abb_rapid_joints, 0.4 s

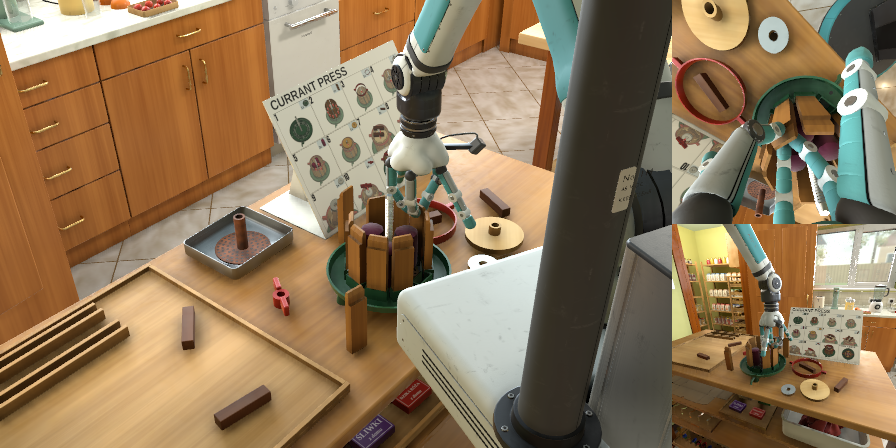R joints 4 37 109 -3 34 -101, 564 -41 154, 0 -3 -100, -17 99 -3, 8, tips 0 -12 147, 100 -33 140, 7 10 147, -7 10 147, -95 -31 143. Torso joints 830. Base. Camera -372 504 847, 77 -32 -56, -40 -92 -3
MoveAbsJ [3.9,36.6,108.8,-2.7,34.4,-101.4], vmax, fine, tool0;
g_MoveTo 8.5;
Set_thumb [0.0,-11.6,147.3];
Set_index [100.2,-32.8,139.8];
Set_middle [7.4,10.0,146.8];
Set_ring [-7.4,10.4,146.7];
Set_little [-94.9,-30.7,143.3];
Set_torso [830.0];
Set_base [0.0,0.0,0.0];

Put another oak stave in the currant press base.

MoveAbsJ [4.0,33.8,109.2,-2.5,36.7,-101.7], vmax, fine, tool0;
g_MoveTo 19.9;
Set_thumb [0.0,-18.9,145.9];
Set_index [105.2,-33.8,135.8];
Set_middle [11.4,15.7,146.2];
Set_ring [-11.8,15.8,146.1];
Set_little [-101.1,-32.7,139.1];
Set_base [-0.1,0.0,0.0];
